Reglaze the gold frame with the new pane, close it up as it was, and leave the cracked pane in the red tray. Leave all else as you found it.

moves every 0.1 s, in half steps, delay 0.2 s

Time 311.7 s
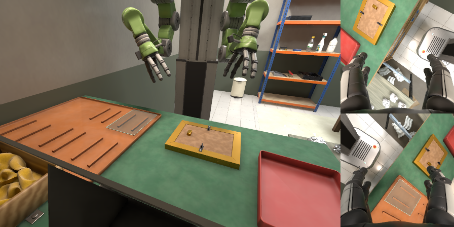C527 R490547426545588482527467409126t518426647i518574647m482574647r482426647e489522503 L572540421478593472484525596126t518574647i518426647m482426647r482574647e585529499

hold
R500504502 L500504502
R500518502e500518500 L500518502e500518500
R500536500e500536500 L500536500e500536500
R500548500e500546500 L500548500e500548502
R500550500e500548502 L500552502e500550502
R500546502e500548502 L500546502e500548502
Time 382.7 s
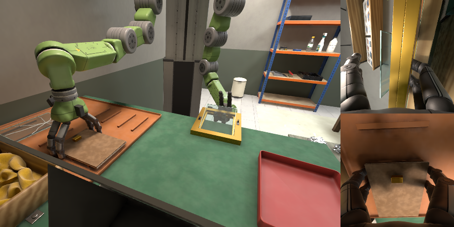C527 R427584357500600500540500591123t518430647i518569646m482569647r482431647e452511430 L556579407452465419483594470073t518504645i518415642m482410639r482502644e561549509

R502474502t500525504i500462503m500463504r500538504
R507452503500502500500e503480504 Le500502500
R528444514500510500500e517486516 Le500504500
R555454526500522500500
R576472533500530500500
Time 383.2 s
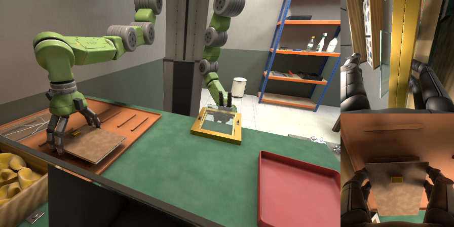C527 R430576358500600500543500590121t518431647i518568647m482568647r482431647e453509432 L556579407452465419483594470073t518504645i518415642m482410639r482502644e560550509

R587486537500534500500t500524504i500464503m500464504r500536504
R591494539502536498500
R591496537502538498500
R591496537502538498500t500523504i500465504m500466504
R591496539500536498500
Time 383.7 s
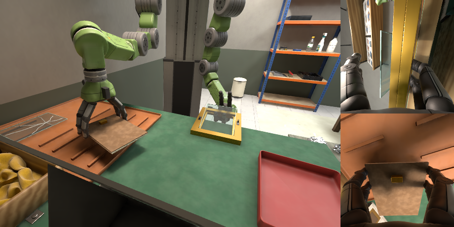C527 R452572367500600499569501572121t518431647i518568647m482568647r482431647e464516444 L556579407452465419482594470073t518504645i518415642m482410639r482502644e560550509

R591494539500536498500
R591494539502536498500
R591494539502536498500
R591496537500536500500
R591496537500538500500
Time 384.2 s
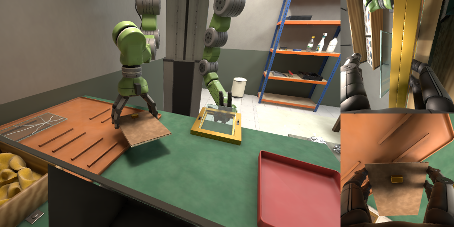C527 R476571377500600499589501545121t518431647i518568647m482568647r482431647e474522454 L556579407452465419482594470073t518504645i518415642m482410639r482502644e560550509

R589494539500538498500
R587494539500536498500
R589496539500536498500e525506518
R589496537500536498500e526504514
R589494537500534498500e526506510
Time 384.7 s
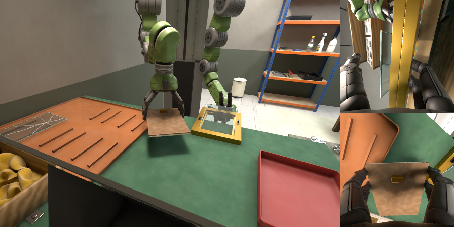C527 R500570386499600498599501511121t518431647i518568647m482568647r482431647e481525460 L556579407452465419482594470073t518504645i518415642m482410639r482502644e561550509

R589494537500534498500e528504508
R587494537500536498500e529504506
R589494539500536498500
R591494537500534498500
R597494524503528495500
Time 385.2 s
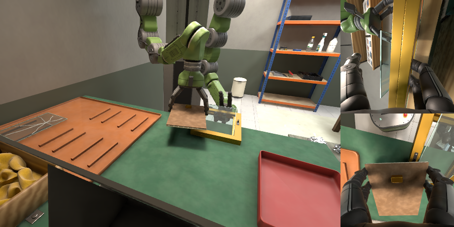C527 R524569396498600498598501478121t518431647i518568647m482568647r482431647e489527462 L556580407452466419483594470073t518504645i518415642m482410639r482502644e560551510

R601498515507520495500
R596500508513510494500
R586502509517504493500
R562504521517500491500
R539506532517498489500
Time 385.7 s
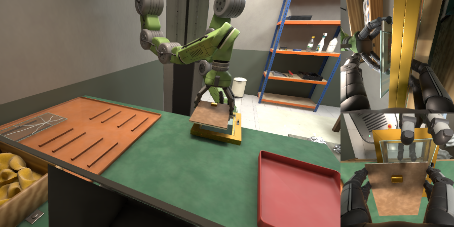C527 R550569400501600507593501462121t518431647i518568647m482568647r482431647e503524454 L556580407452465419482594470073t518504645i518415642m482410639r482502644e560550510

R520508535515500490500
R509506533513500494500
R503502520
R501500506502500498500
hold
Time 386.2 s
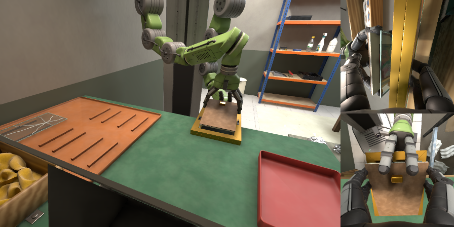C527 R557571408507598520593501463121t518431647i518568647m482568647r482431647e505524454 L556579407452465419482594470073t518504645i518415642m482410639r482502644e560550510

hold
hold
hold
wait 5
R496498503
hold
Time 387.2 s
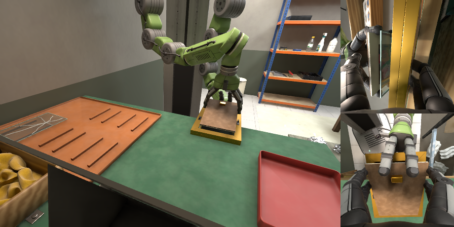C527 R557571407508598520593500462121t518431647i518568647m482568647r482431647e504524454 L556580407452465419482594470073t518504645i518415642m482410639r482502644e560550510

hold
hold
R496502501
R496506501
R496506501
R496506501
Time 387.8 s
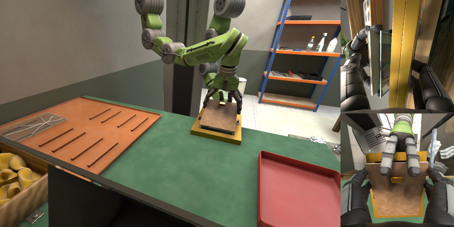C527 R557572407508598520593500462121t518431647i518568647m482568647r482431647e504525454 L556580407452465419482594470073t518504645i518415642m482410639r482502644e560550510

R496502501500500500500
hold
hold
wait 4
R500506502
R500510502
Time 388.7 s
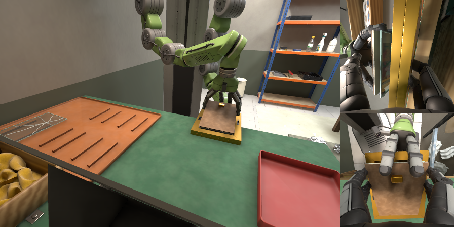C527 R556573407508598520593500462121t518431647i518568647m482568647r482431647e504525454 L556580407452465419482594470073t518504645i518415642m482410639r482502644e560550510

R500510500
R498508500
hold
hold
hold
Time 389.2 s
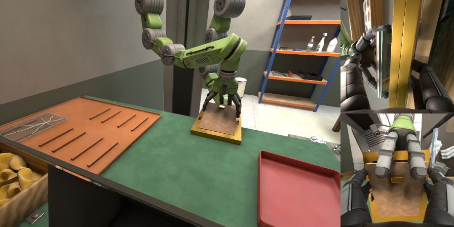C527 R557575407508598520593500462121t518431647i518568647m482568647r482431647e504526454 L556580407452465419482594470073t518504645i518415642m482410639r482503644e560550510

R498500502t500511503i500482504m500483504r500518504
R498502502t500499500i500500501m500500501r500500501
R498500502i500501500m500501500r500499500
R498496500t500499500i500501500m500501500r500499500 L498500500r500499500
R497490494t500499500i500501500m500501500r500499500 L498506500
R494486489498500500500t500498500i500502500m500502500r500498500 L498512500
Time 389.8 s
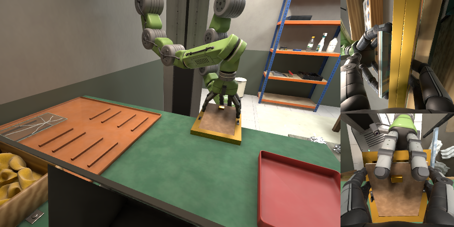C527 R557575407508598520593500462126t518428647i518570647m482571647r482429647e504527454 L556580407452465419482594470073t518504645i518415642m482410639r482503645e560551509

R492492485492500503500t500492497i500509497m500508497r500492497 L498516498
R489502481486498504500t500487493i500514493m500513493r500487493 L498516498
R489508479481498507500t500484490i500517490m500517489r500483489 L498514498
R489510479479498507500t500483487i500519488m500520487r500481488 L496512501
R491510483481500507500t500484486i500519487m500520487r500481487 L498510500
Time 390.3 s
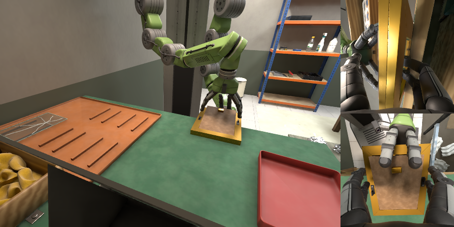C527 R555574403506599515593500463126t518420644i518578644m482578645r482422644e504526453 L556583406452465419482594470073t518504645i518415642m482410639r482502645e562551507

R492508487485500506500r500487491 L498510502
R493504493490500503500r500493495 L501512506
L502514510
Ri500503498 L502516512
L502516512
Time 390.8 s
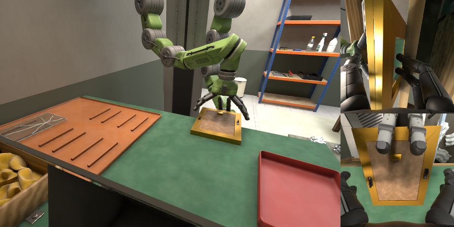C527 R553577398500600500593500464126t518400628i518600630m482602629r482400630e504528456 L556587407452465419482594470073t518504645i518415642m482410639r482503645e563552505

L501510508
hold
hold
R495516493 L502500514
R490532487 L508500525
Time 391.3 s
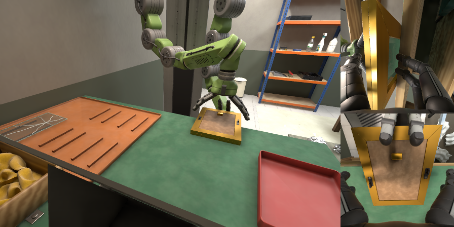C527 R553577398500600500593500463126t518400628i518603628m482602629r482398629e504529456 L557590408452465419482594470073t518504645i518415642m482410639r482502645e563553503

R483528493 L508500529
R478514501 L508500529
R475504508 L509500531
R474500512 L508498529
R475498510 L508498529
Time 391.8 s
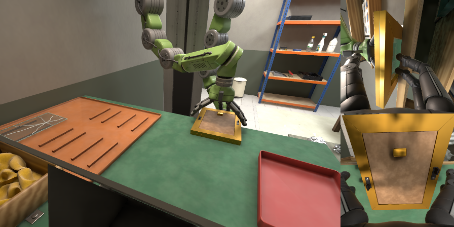C527 R549582397500600500593500464126t518400628i518603628m482602629r482398629e501532457 L559590415452466419483594470073t518504645i518415642m482410639r482502645e558552503

R477500506500498500500 L508500525
R478498499i500499501 L504500516500500500500
R479500497
R481500495
R485498492i500497502
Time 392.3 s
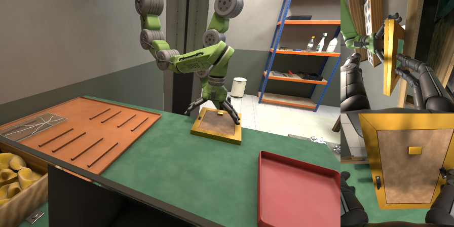C527 R543582398501600500593499464126t518400628i518604627m482602629r482398629e497533459 L562590420453466419483594470073t518504645i518415642m482410639r482502645e554552501

R489498496
R496496501i500497502
R505490505
R515486508
R529492502i500501499
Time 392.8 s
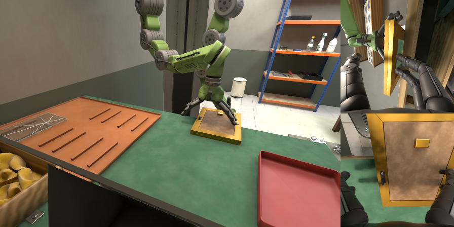C527 R541582396501600500593499465126t518400628i518601629m482602629r482398629e497533459 L562590420452466419483594470073t518504645i518415642m482410639r482502645e554552501

R540504494i500502499e524482484
R543510491i500502498
R541510492
R535506493
R527500492
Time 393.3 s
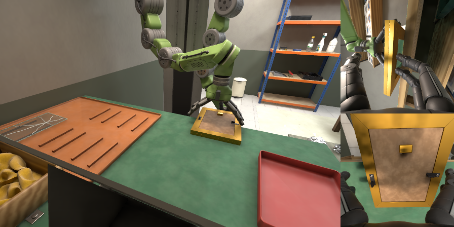C527 R550582395500600500593501464126t518400628i518601629m482602629r482398629e503529454 L561590420452466419483594470073t518504645i518415642m482410639r482502645e554551501

R523498492
R523496492i500503498
R521496495
R520498499
R519500505
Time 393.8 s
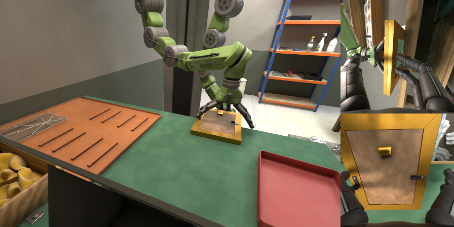C527 R557582393500600500593500464126t518400628i518601629m482602629r482398628e508526451 L561590420452466419483594470073t518504645i518415642m482410639r482502645e554551501

R517498507
R514498510
R512498510
R507496507
R501494504
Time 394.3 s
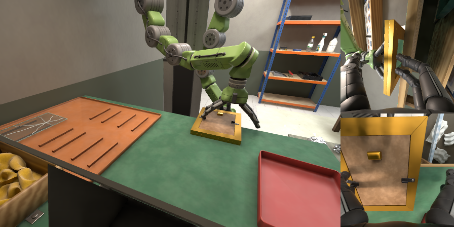C527 R562582394500600500593500464126t518400628i518603628m482602629r482397628e511525451 L562590420452466419483594470073t518504645i518415642m482410639r482502645e554551501

R490486500
R481482495
R467486499
R457492507
R455496511
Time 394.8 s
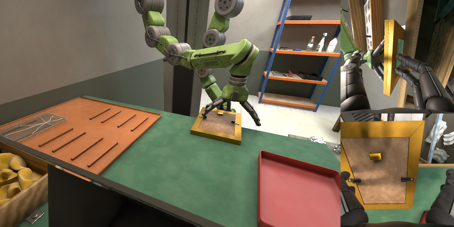C527 R561580393500600500593500464126t518400628i518603628m482602629r482398629e509525451 L562590420452466419483594470073t518504645i518415642m482410639r482502645e554551501

R461498510
R477498508
hold
R498500500
hold
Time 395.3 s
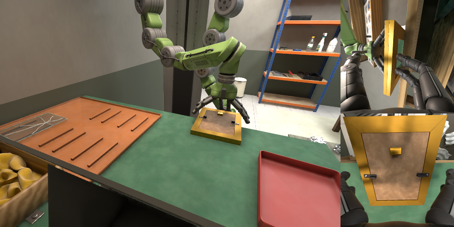C527 R552579395501600500593499464126t518400628i518603628m482602629r482398629e504528455 L561590420452466419483594470073t518504645i518415642m482410639r482502645e554551501

hold
hold
R498516502500502500500 L498494500
R496534503 L500488498
R496534503 L500488498
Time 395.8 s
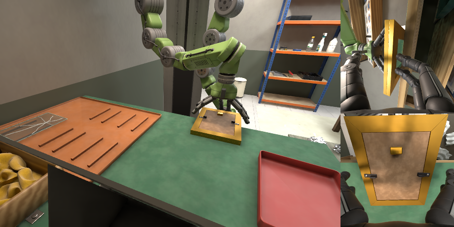C527 R552580395500600500593500464126t518400628i518603628m482602629r482398629e504529454 L561590420452466419483594470073t518504645i518415642m482410639r482502645e554551501

R498524500 L498490500
hold
R498502502 L498496502
Lr500499500
hold
